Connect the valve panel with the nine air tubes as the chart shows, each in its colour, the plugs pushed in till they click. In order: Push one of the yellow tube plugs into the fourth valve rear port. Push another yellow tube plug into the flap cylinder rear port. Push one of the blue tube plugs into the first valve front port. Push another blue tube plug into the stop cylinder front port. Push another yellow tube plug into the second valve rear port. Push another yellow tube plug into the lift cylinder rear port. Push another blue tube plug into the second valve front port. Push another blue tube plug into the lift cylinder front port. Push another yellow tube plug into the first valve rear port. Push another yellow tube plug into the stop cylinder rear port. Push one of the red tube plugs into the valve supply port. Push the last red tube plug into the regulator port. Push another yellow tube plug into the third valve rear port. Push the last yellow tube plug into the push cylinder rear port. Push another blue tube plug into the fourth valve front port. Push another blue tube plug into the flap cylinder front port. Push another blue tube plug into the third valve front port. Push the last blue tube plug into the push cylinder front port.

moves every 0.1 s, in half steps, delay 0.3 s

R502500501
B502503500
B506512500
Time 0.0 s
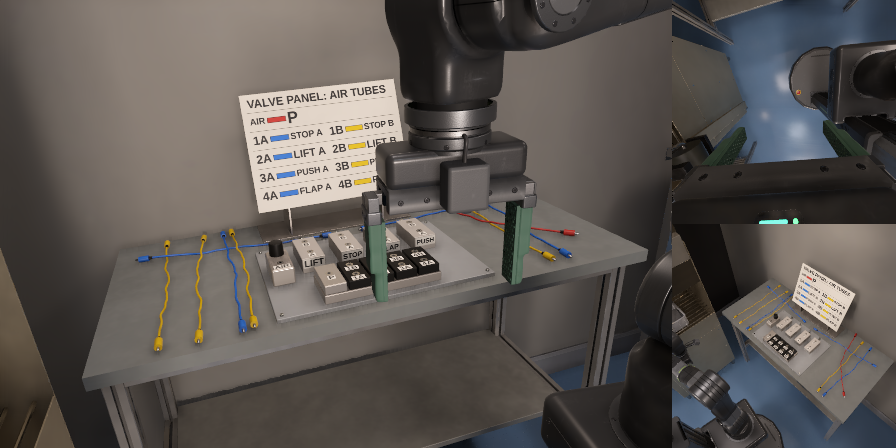C522 R521556349500600500599500513110e606473373

R498500504 B511524500
B516536500
B521545500
B525552500
B526555500
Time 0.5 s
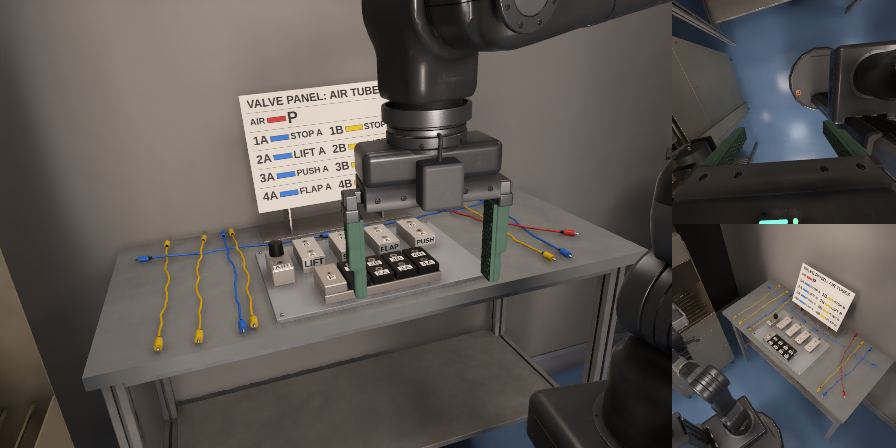C522 R514556351500600501599500513110e601473375

B526556501
B525554501
B523549500
B520542500
B516533500
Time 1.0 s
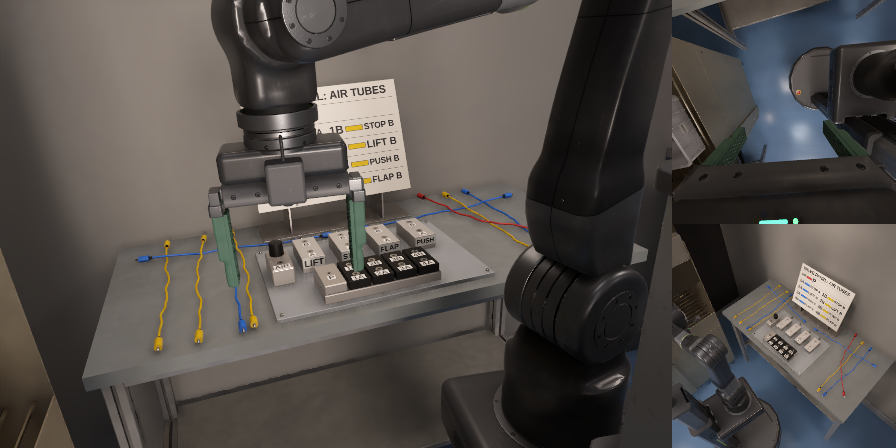C522 R483556360500600501599500513110e572473384

B510521500
B504509500
hold
hold
hold
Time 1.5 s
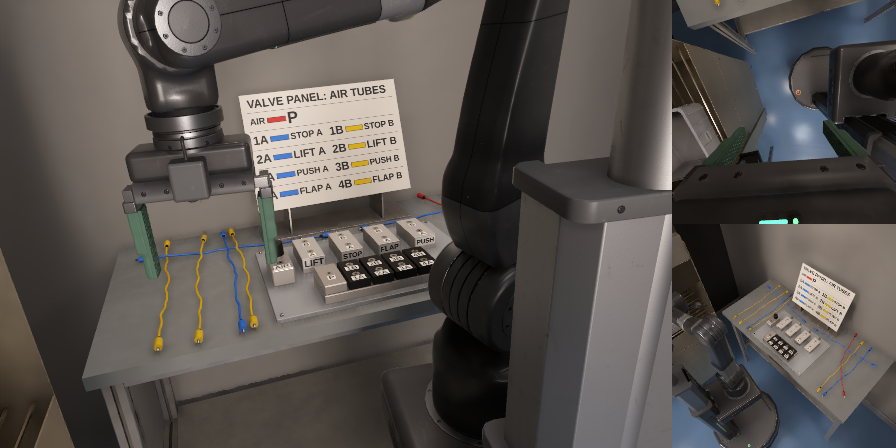C522 R464556367500600500599500513110e550473391

hold
hold
hold
R500504509502500501460
R499510522508502502460
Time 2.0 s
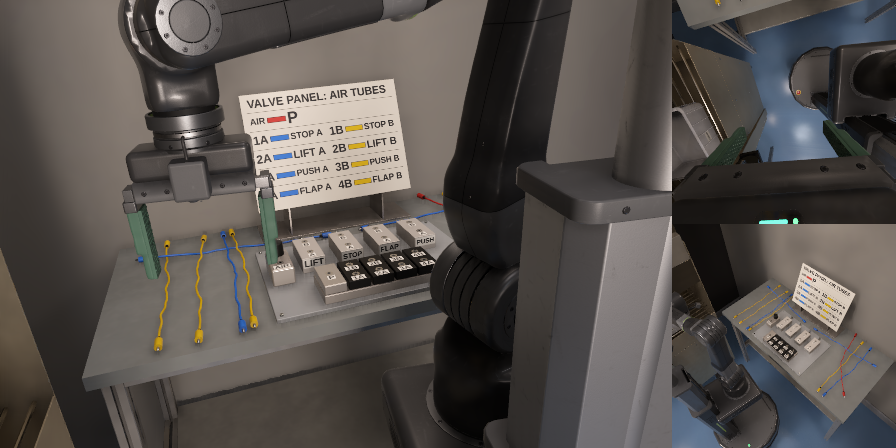C522 R464556366500600501599500513110e550473391

R497522547519506502460
R495536575530510503460
R495548599538512505460
R495554613545512504460
R496556620547512503500
R496556620547514503500
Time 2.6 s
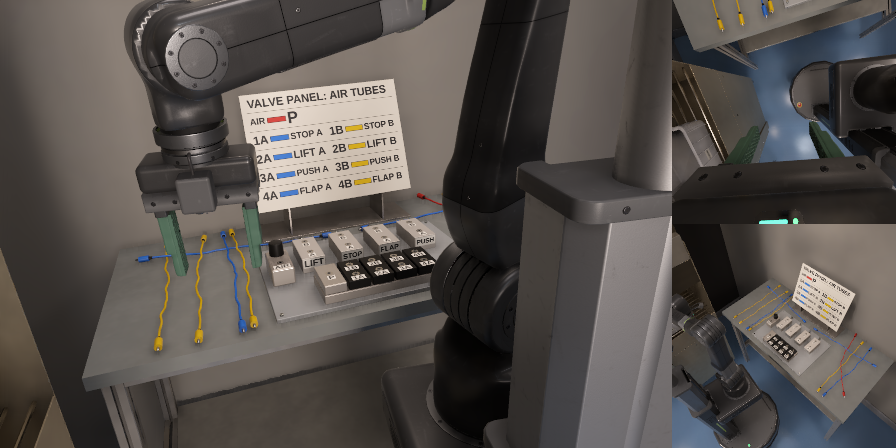C522 R463561376499599514600500509070e548473390

R501556620547514500500
R508554619547512500500
R512552621545510499500
R514548620543510498500
R517544614541508497500
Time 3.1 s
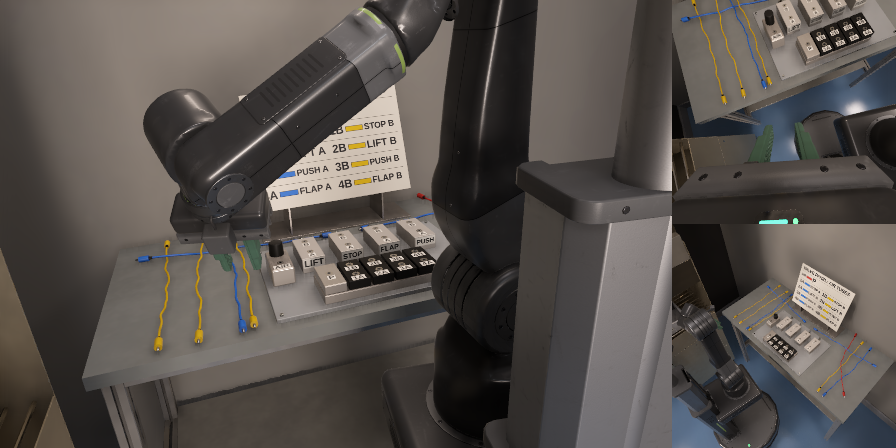C522 R462576407502585553600499496030e535473385

R517540605537506497500
R514534586529504498500
R511526565523502498500
R506514538513500500500
R505506518506498501500
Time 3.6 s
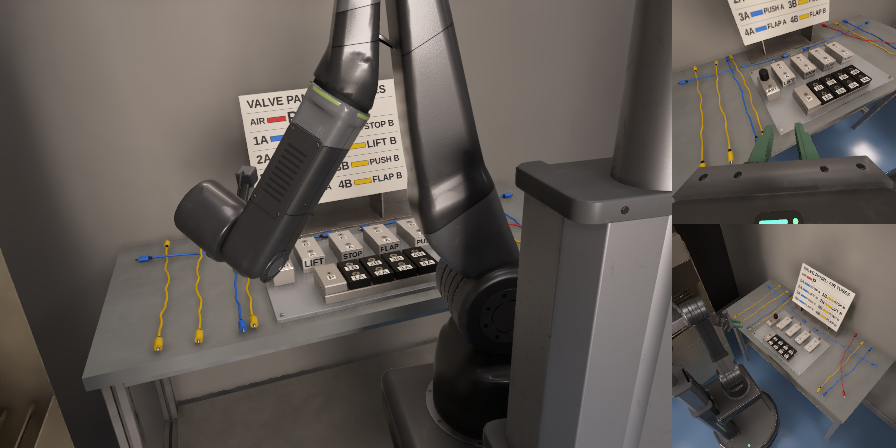C522 R466589438510560580599500487030e509478386

hold
R502500501
hold
hold
R503494495500502500507
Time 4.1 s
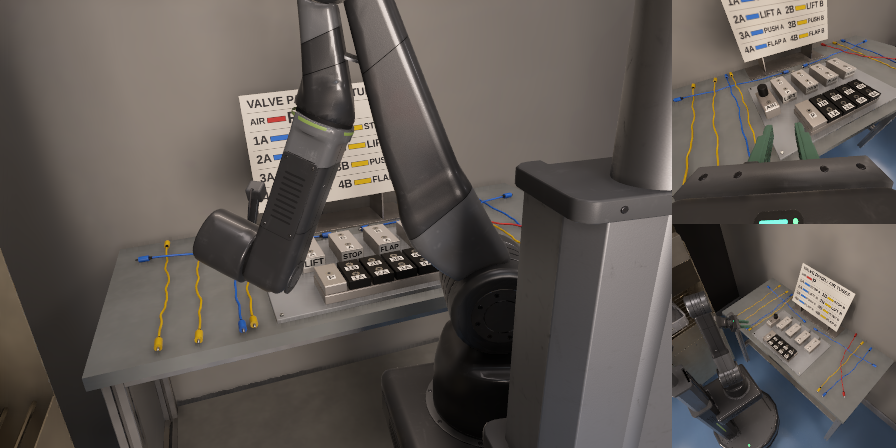C522 R467593448511550586599500487030e500482391

R502488487496502500500
R501486483477506502500
R502488486457510506500
R496496494440508509500
R488506503430506513500
R475514510427504514500
